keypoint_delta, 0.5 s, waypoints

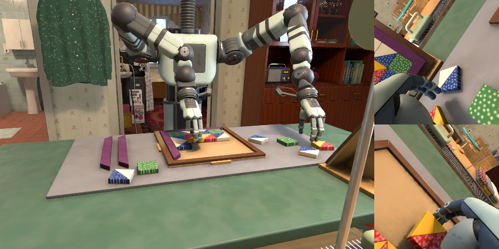R 26 244 717, 0 100 0, 20 0 -98, 45, tips 12 11 104, 20 68 105, 6 68 105, -9 35 47. L 397 245 752, 0 100 0, -11 0 99, 59, tips 13 -4 104, 20 -75 105, 5 -75 105, -8 -34 55. Base. Camera 297, 0 28 96, 100 -1 0

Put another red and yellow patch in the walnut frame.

R525500489501501485499500515t502518497i499491499m500491498r500501500 L552501492503500504498499494t500500500i500500500m500500500r500500500 B500500500
